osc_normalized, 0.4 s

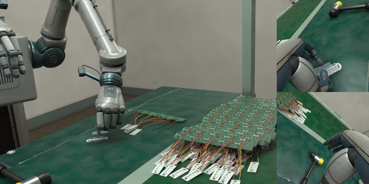R 552 0 230, 0 0 -100, 93 36 0, 93, tips 15 -10 122, 21 103 119, 4 105 123, -13 105 119, -28 101 98. L 537 204 18, -8 -23 -97, -93 36 -1, 0, tips 18 -35 104, 19 -60 104, 7 -33 77, -8 -30 70, -17 -31 62. Camera 1302 -70 331, -86 45 -25, 48 87 -8

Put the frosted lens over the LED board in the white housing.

[0.000, 0.000, 0.000, 0.000, 0.000, 0.000, -1.00, 0.000, 0.000, 0.000, 0.000, 0.000, 0.000, 0.000, 0.000, 0.000, 0.000, 0.000, 0.000, 0.000, 0.000, 0.000, -0.010, -0.032, -0.067, 0.002, -0.001, -0.017, 1.00, 0.000, 0.000, 0.000, 0.000, 0.000, 0.000, 0.000, 0.000, 0.000, 0.000, 0.000, 0.000, 0.000, 0.000, 0.000]
